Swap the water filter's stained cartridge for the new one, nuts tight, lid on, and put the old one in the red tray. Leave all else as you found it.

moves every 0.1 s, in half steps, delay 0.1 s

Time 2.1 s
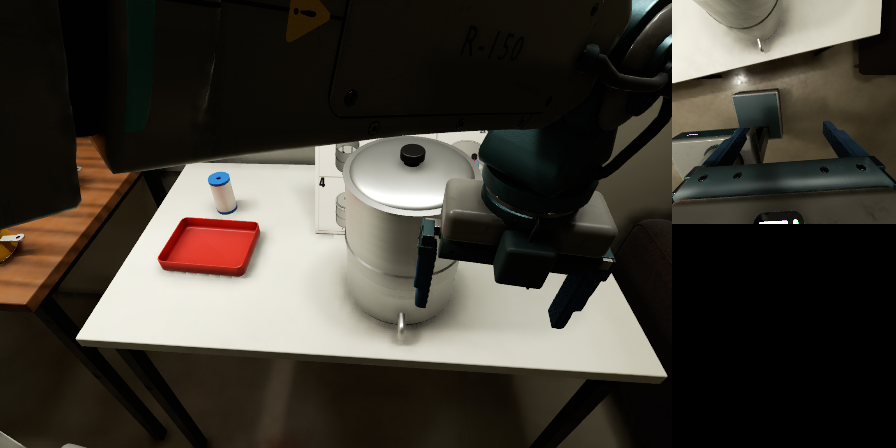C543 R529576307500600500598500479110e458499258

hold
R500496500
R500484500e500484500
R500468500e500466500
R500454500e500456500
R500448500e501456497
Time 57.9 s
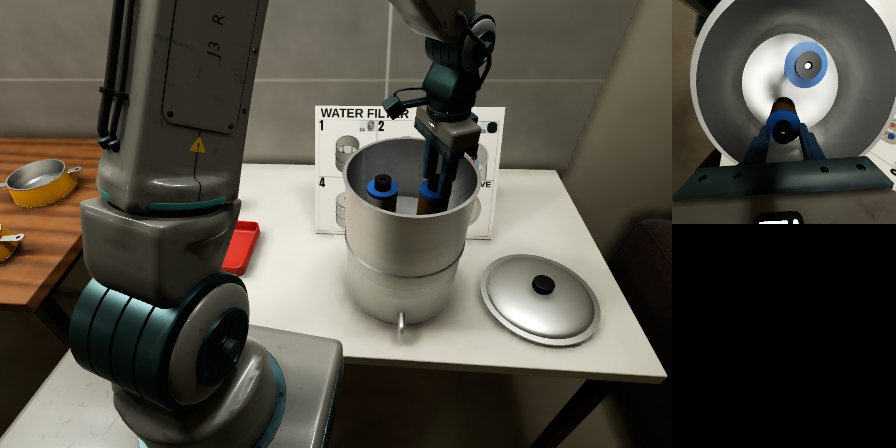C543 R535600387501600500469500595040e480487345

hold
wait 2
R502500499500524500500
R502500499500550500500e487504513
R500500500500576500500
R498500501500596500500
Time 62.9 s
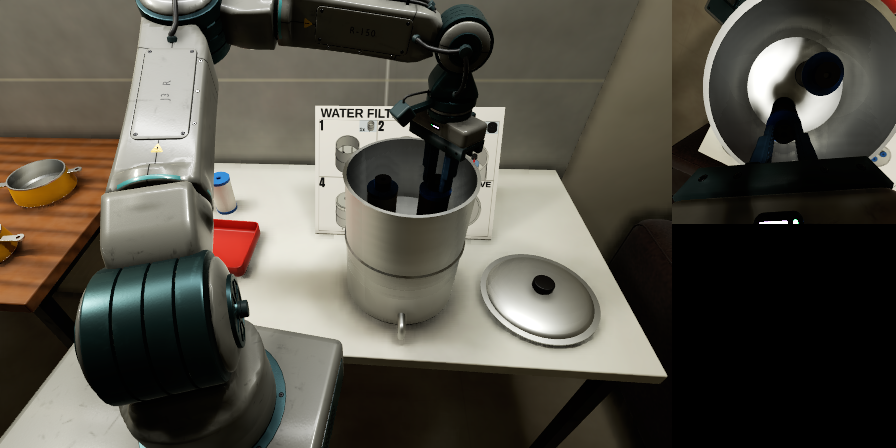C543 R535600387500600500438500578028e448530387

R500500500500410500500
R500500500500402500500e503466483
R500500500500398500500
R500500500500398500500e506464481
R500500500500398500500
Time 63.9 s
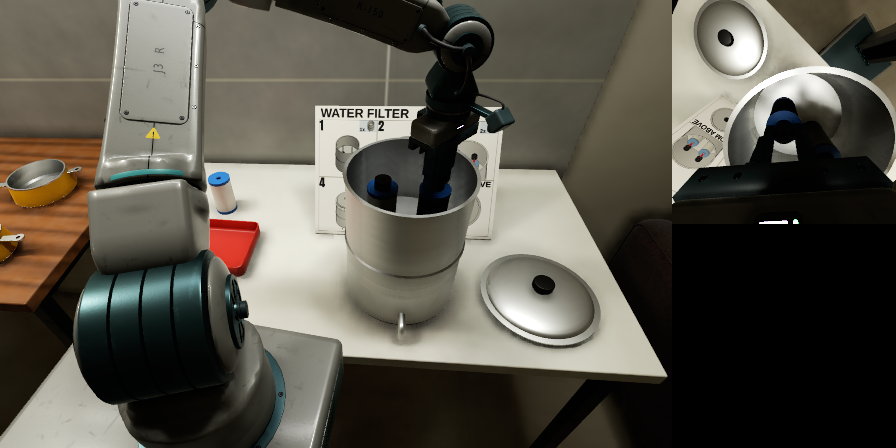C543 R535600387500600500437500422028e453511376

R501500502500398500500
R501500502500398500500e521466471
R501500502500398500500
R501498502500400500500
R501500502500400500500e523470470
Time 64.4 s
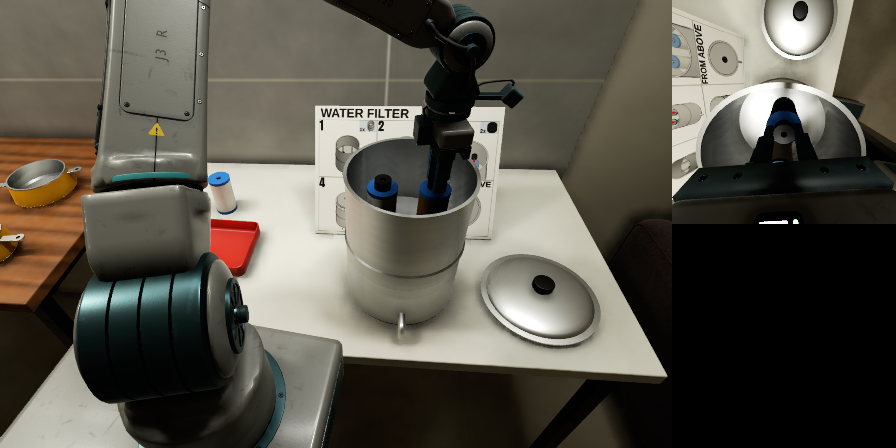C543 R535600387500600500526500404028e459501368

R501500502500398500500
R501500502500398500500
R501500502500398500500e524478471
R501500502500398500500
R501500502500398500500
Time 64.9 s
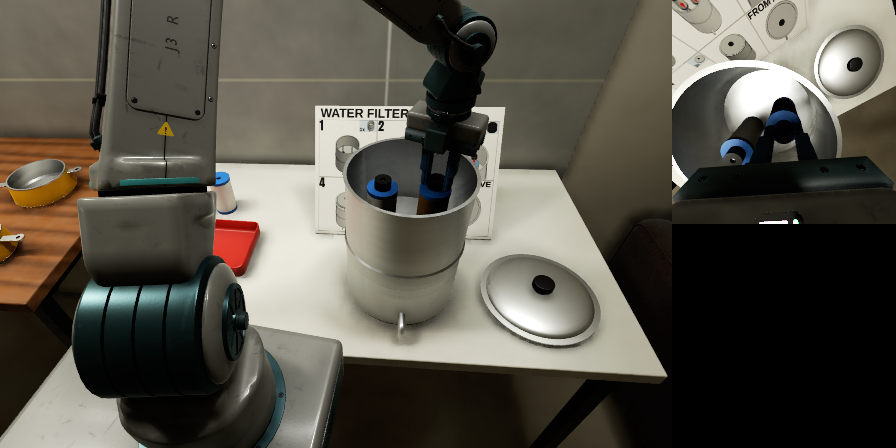C543 R535599387500600500594500465028e465494360

R501500502500400500500
R501500502500400500500e522486475
R500500500500398500500
R501500502500398500500
R501500502500398500500
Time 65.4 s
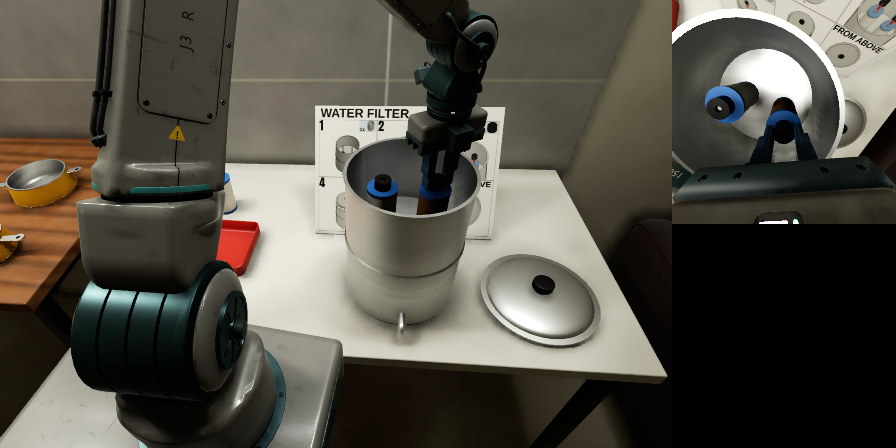C543 R535599387500600500584500555028e472490352

R500498500500400500500e519490478
R500498500500400500500
R500500500500398500500
R500500500500402500500
R500498500500420500500
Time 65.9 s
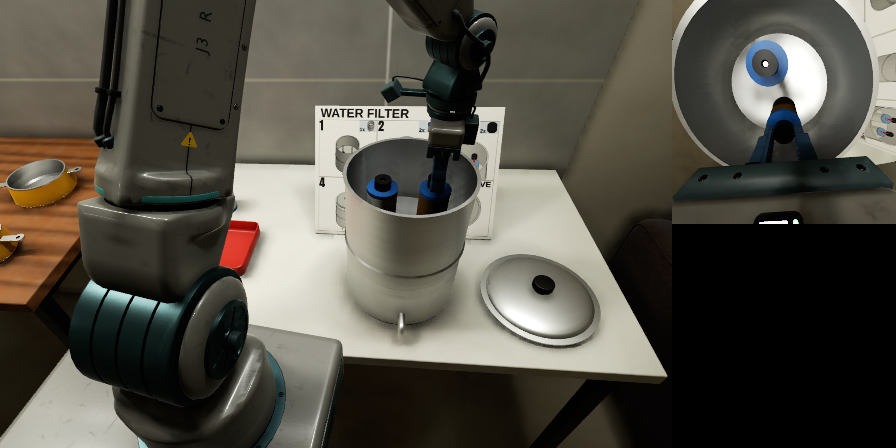C543 R535599387500600499505501600028e478488346

R500498500500442500500e507498493
R500500500500470500500
R498500501500490500500
hold
R500500500
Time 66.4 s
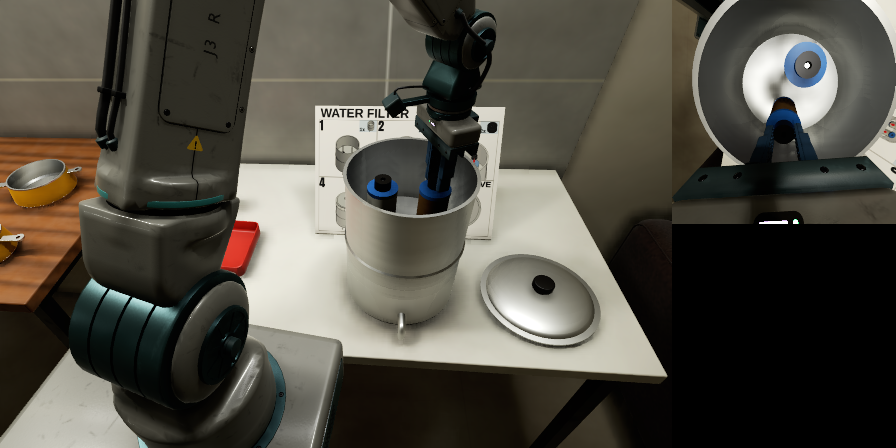C543 R535599387501600500469501595028e479487345

R500500500
R500498500
R500494500
hold
hold
hold
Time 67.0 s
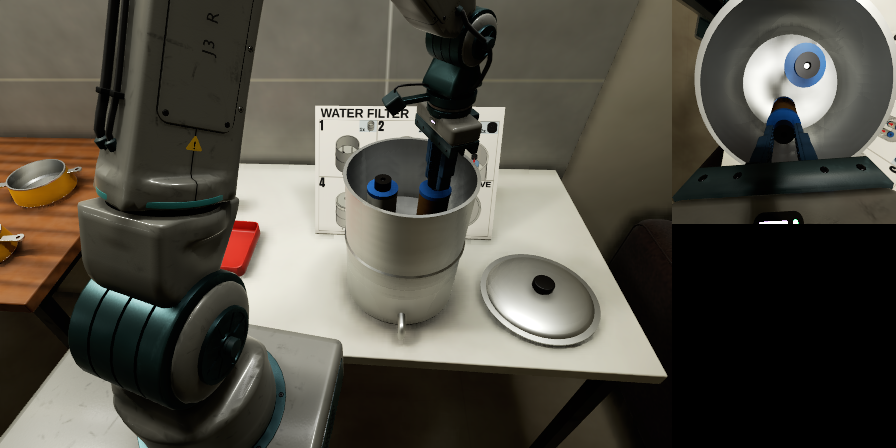C543 R535598387501600500470501595028e479487345

R499488498
R499476498
R500460500
R497450499
R484438501500508500500
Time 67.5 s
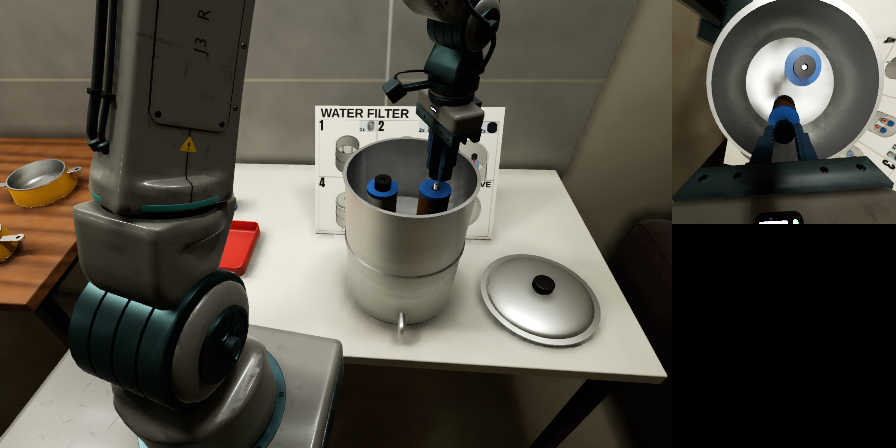C543 R535591387501600500470501595028e476485341

R466436504500518500500
R445454504500528500500
R427480504501536502500
R417496503501538502500
R416500504498540501500
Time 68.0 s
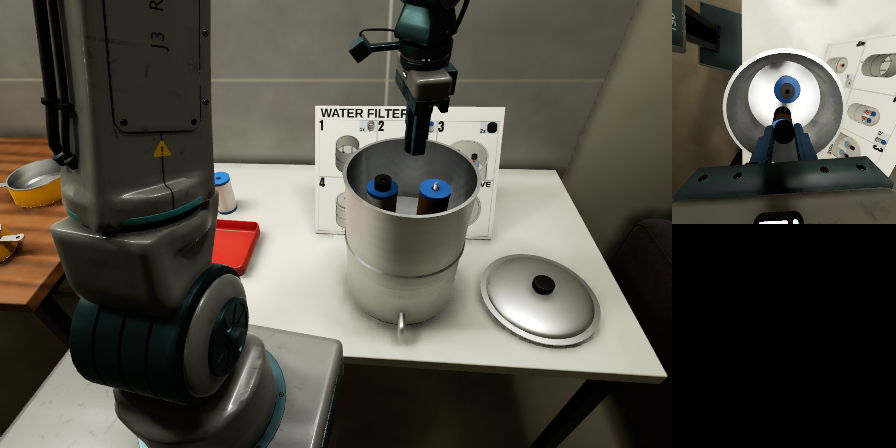C543 R519581388501600501496500600028e467479331

R417500503498540501500
R419502502500540500500
R417500503500540500500
R416498504500538500500
R414500506499538503500
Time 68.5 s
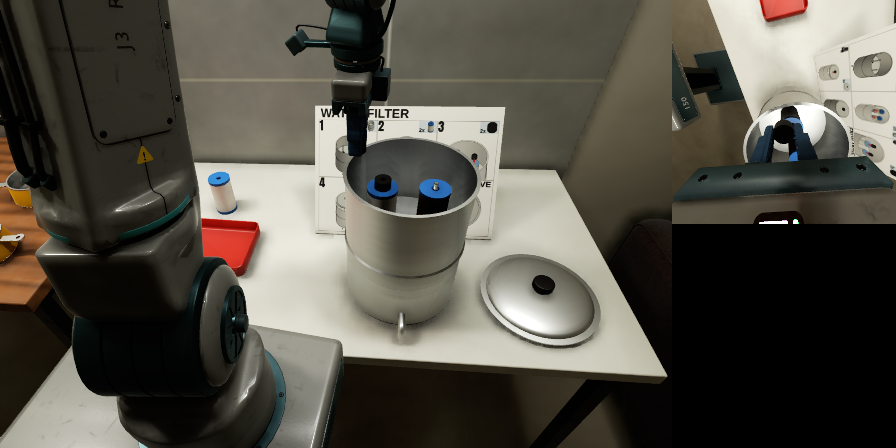C543 R497581388501600500532500595028e461476323

R415500503501540502500
R416498502500540500500
R419498502500540500500
R420500504500540500500
R419504502499540503500
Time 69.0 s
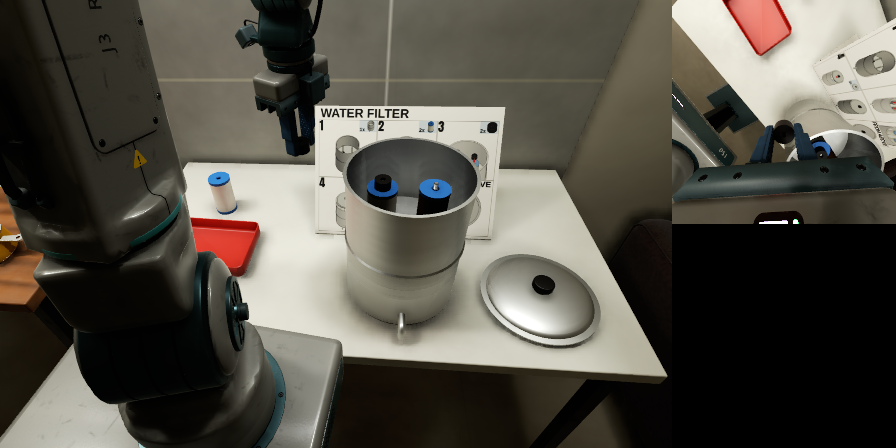C543 R475581389501600500564499577028e458475317

R421512501499540503500
R428524501500540500500
R448546502500540500500
R468566503500540500500
R485578503501538502500e472514555
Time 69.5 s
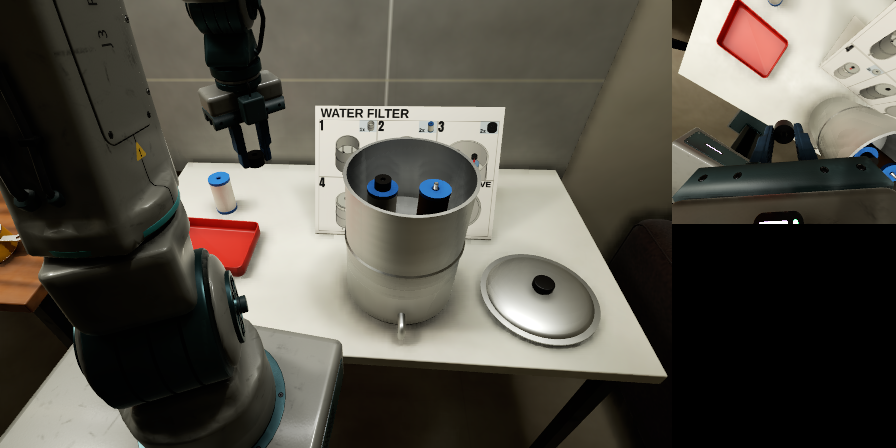C543 R459591390501600499588500548028e454476322

R494580502501538502500
R499582498500540500500
R502582496500540500500
R502582499500538500500
R501580502502538499500
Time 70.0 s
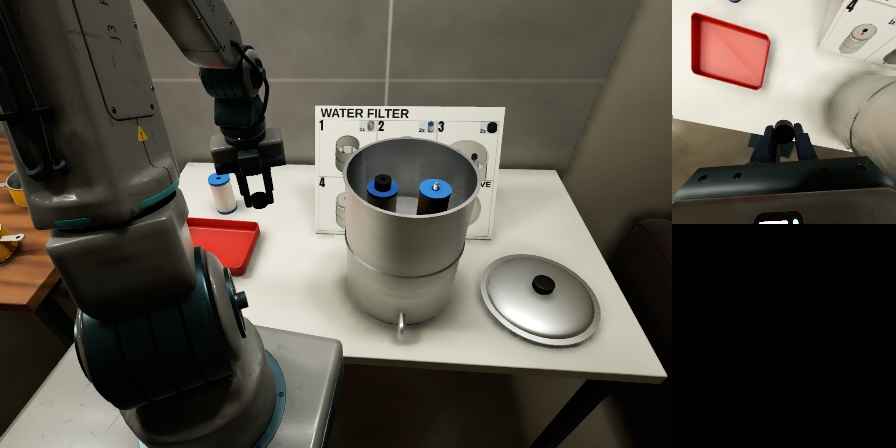C543 R458613389500600499599500514028e447482340

R502582499502540499500
R503582498500538500500
R504582499501534502500
R506582501501528502500
R502580499500518500500
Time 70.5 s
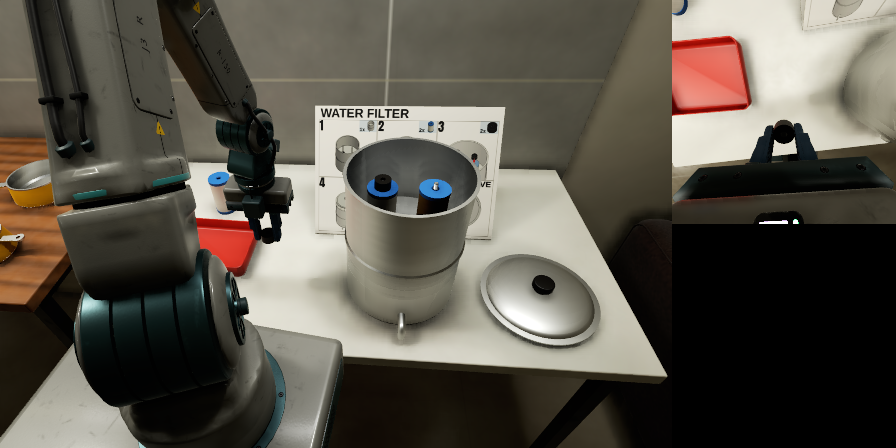C543 R459635389500600499598500481028e447495360

R500578500
R498572501
R500564500
R500552500
R500544500
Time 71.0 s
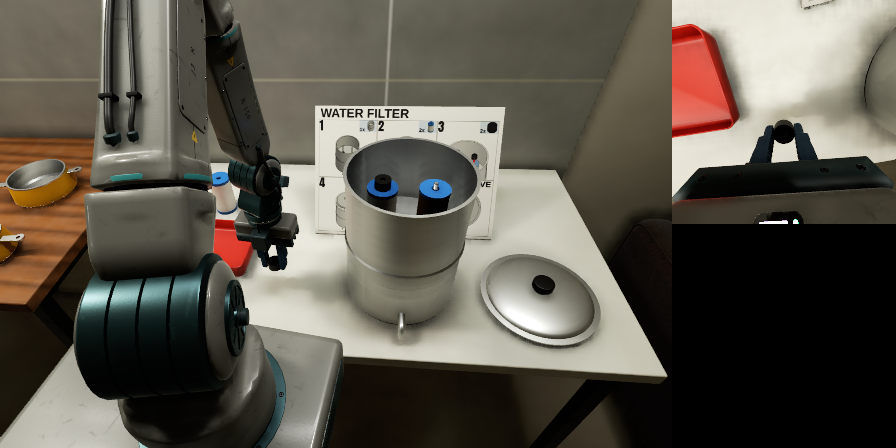C543 R459654389500600499598500479028e454508374

R500532500
R500522500
R500510500
hold
hold
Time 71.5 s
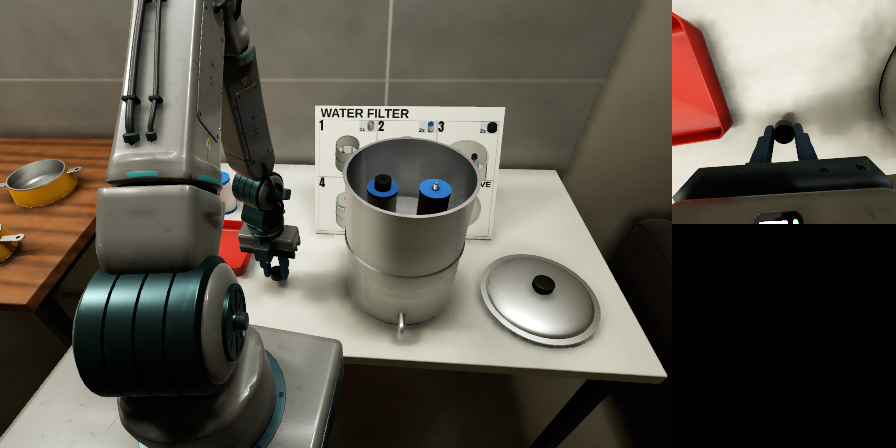C543 R459659390500600499598500479028e457513378

hold
R501504504
R501510509
R504514517
R505518521
R505518521
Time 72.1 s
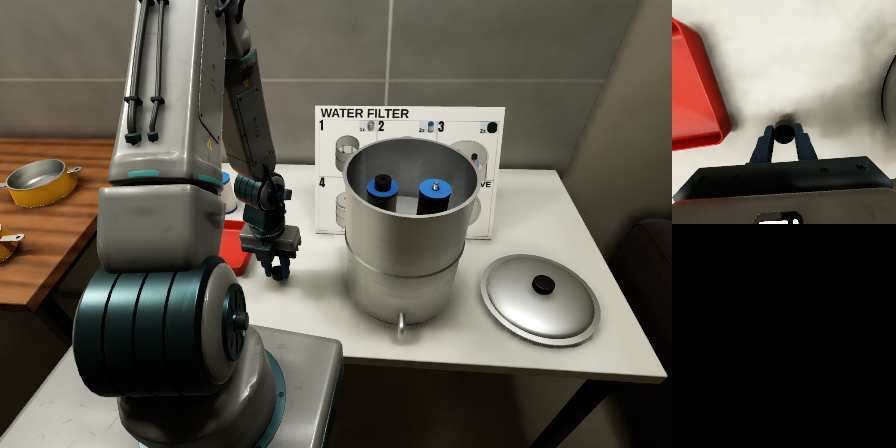C543 R460661392500600499598500479028e456516380

R504516517
R503510512
R501508509
R500504507
hold
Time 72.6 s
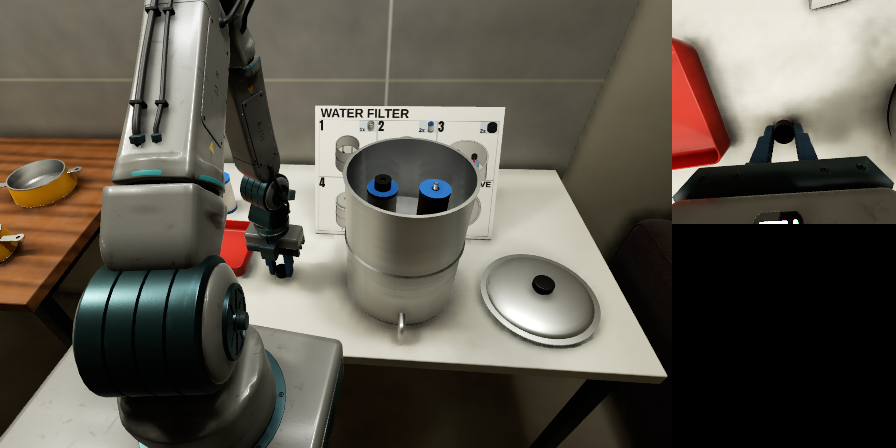C543 R460665396500600499598500479028e456519382

hold
hold
R500502500
R500504500
R500504500
hold
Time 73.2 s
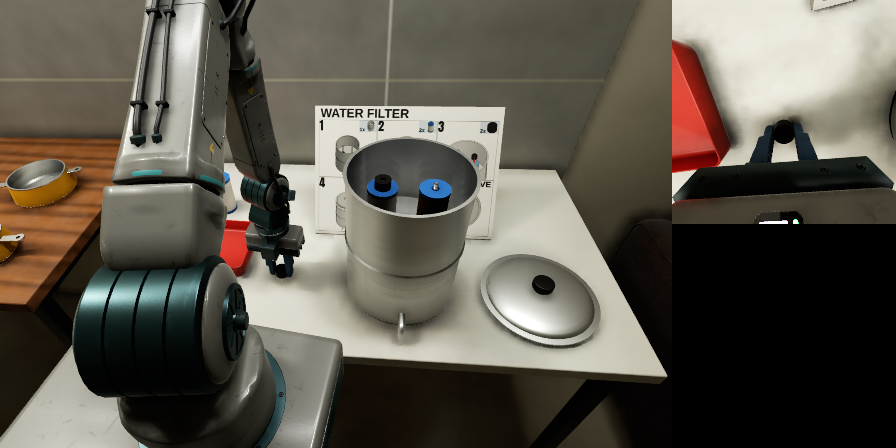C543 R460665396500600500598500479028e456519382

hold
R500504500
hold
R500506500
R500506500500500500500
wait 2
R500506500500500500523
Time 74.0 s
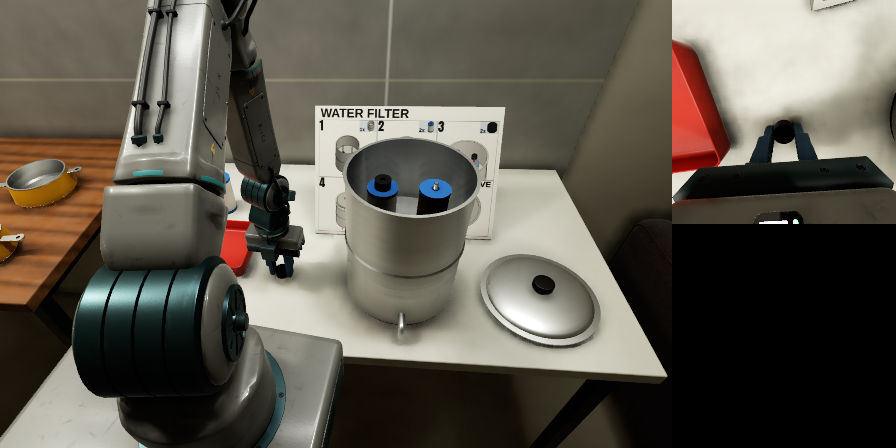C543 R460665396500600500598500479028e457520382

hold
hold
hold
hold
hold
R502486499
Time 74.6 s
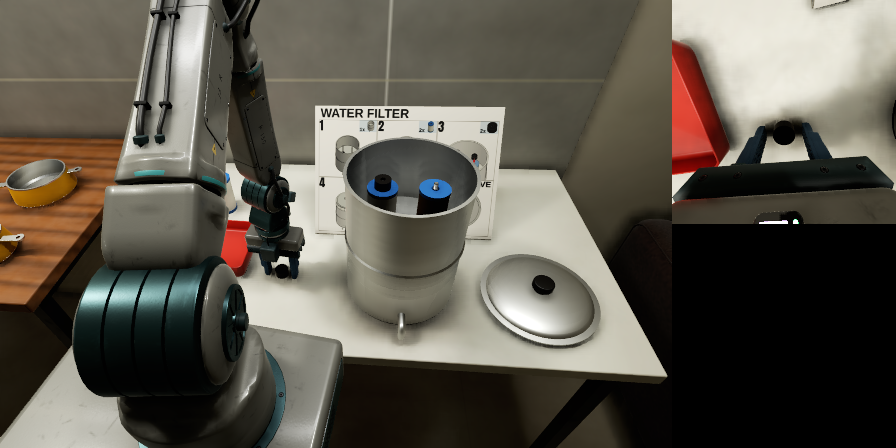C543 R460666396500600500598500479051e457520383

R502470499
R499452498
R497438499
R500418500
R502404499
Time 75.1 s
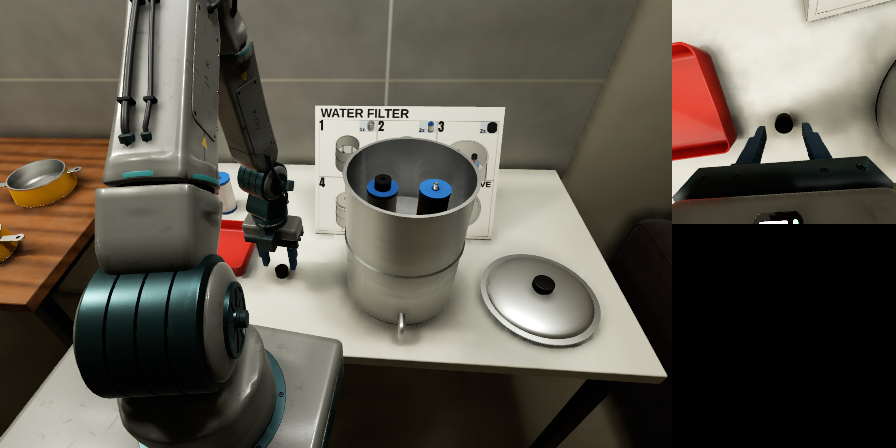C543 R460654396500600500598500479051e452508374

R500400500e455430427
R500402500500500500503e456436426
R501402502e468442425
R502402499
R502402499497506499500
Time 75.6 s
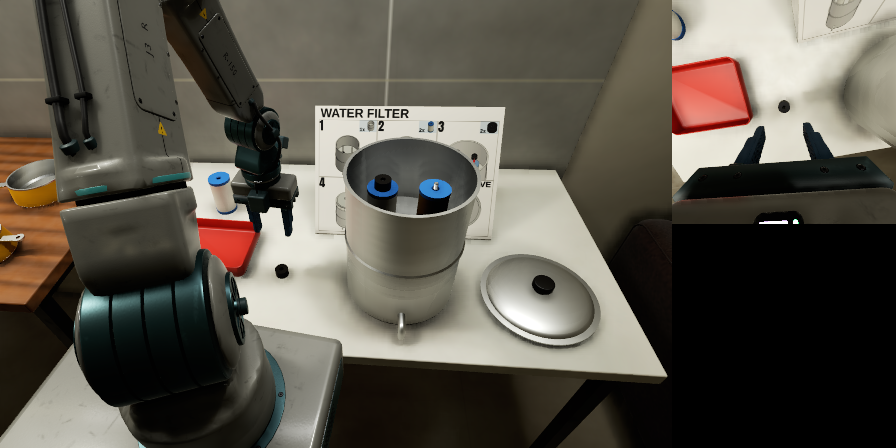C543 R460627396500600501598500479054e444491353

R502402499497512499504
R500400500499524498500
R500400500500534500500
R498400501500538500500
R504404502500538500505
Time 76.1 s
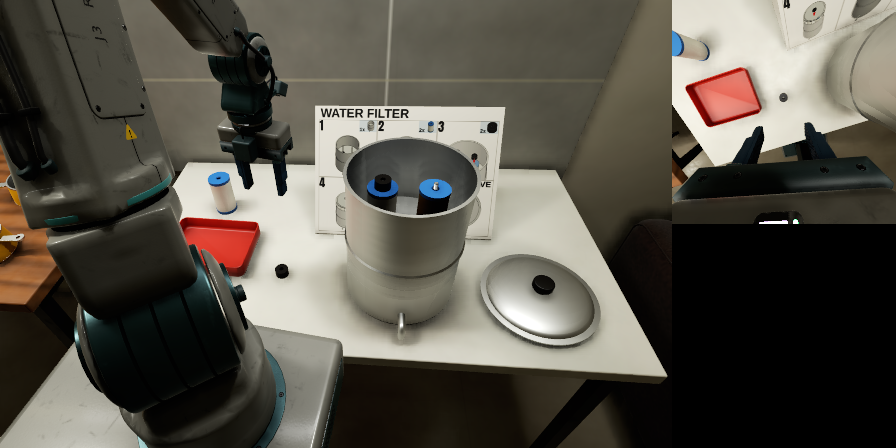C543 R460601395500600500592500460058e444480332

R523412499499538498500
R545424496499540498503
R571450495500540500500
R591476495500540500500
R599492493500538500500
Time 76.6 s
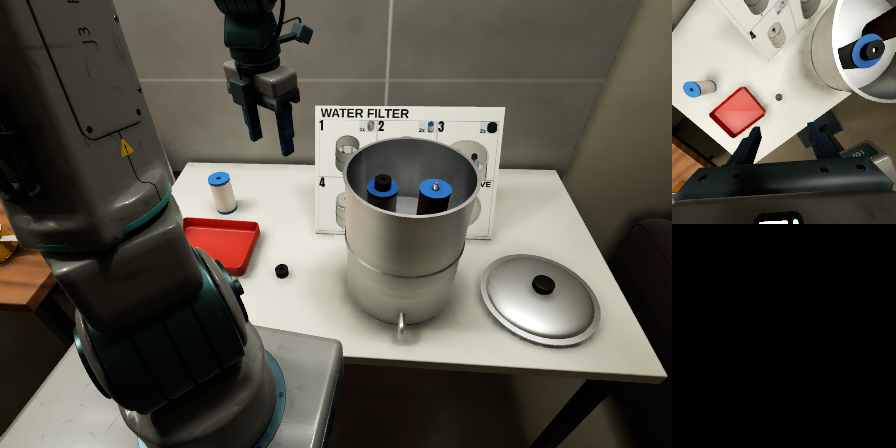C543 R472582395500600500571500430066e451476323

R600496490500538500504
R600498487500538500500
R600500487499538498500e503512539
R600500490499538498500
R597502489500538500500
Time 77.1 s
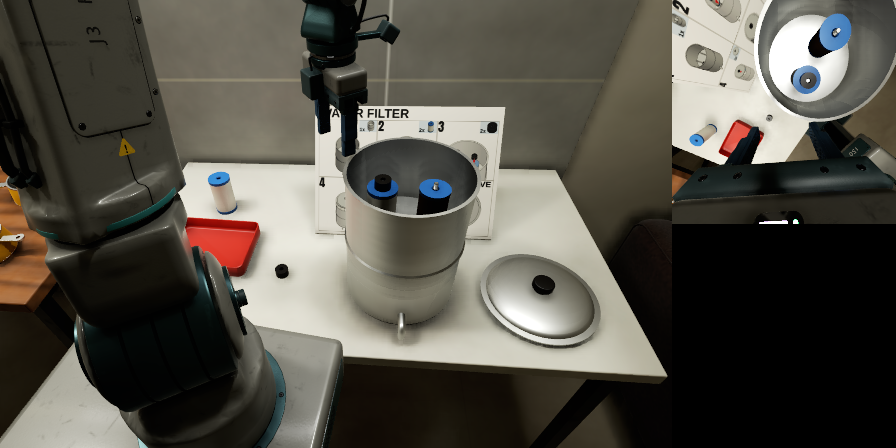C543 R499581392500600500542500409070e453479332

R599502488500538500500
R600502487500538500500
R597500487502540499500
R594504484502538499500
R576522487499534498500
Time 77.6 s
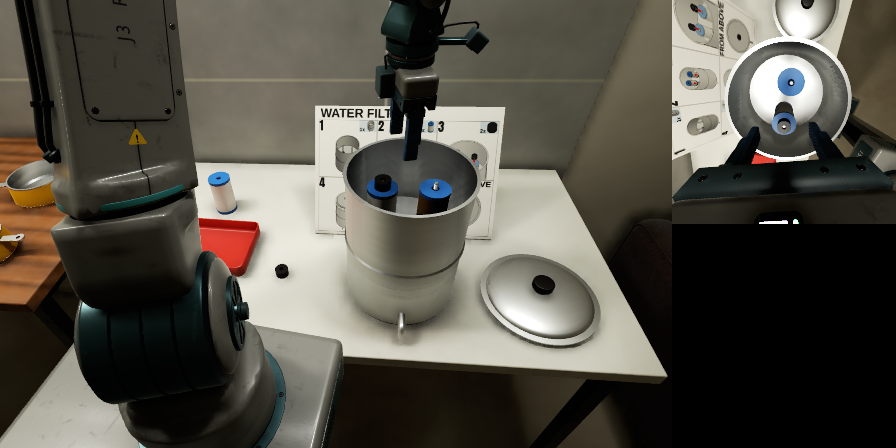C543 R525581389500600500507500400070e461485345

R555542492499528498500
R528552495500516500500
R511550495
R502538496e505514521
R500528500
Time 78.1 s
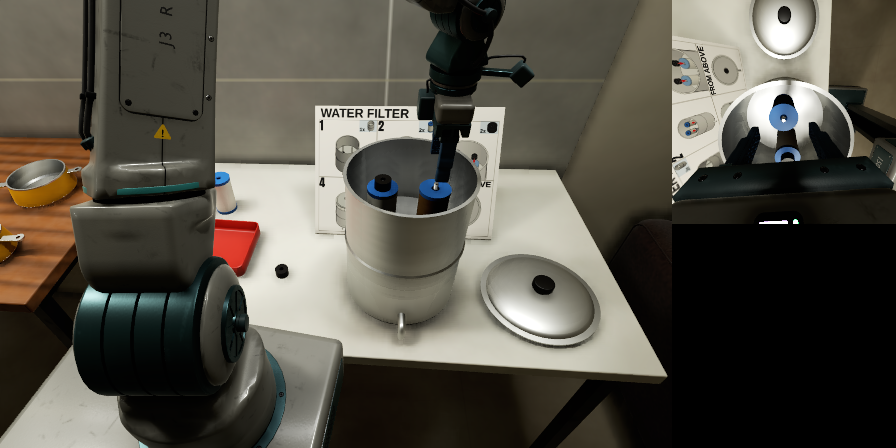C543 R535593386499600500491500400070e466491355

R500514500
hold
hold
hold
R501512502
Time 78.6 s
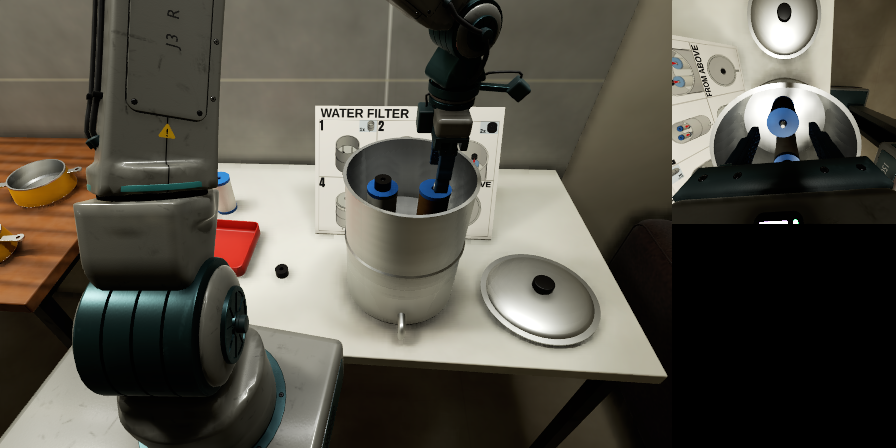C543 R535595386500600500491500400070e466491356

R501524502
R501538502
R500546500
R502548499
R501542502
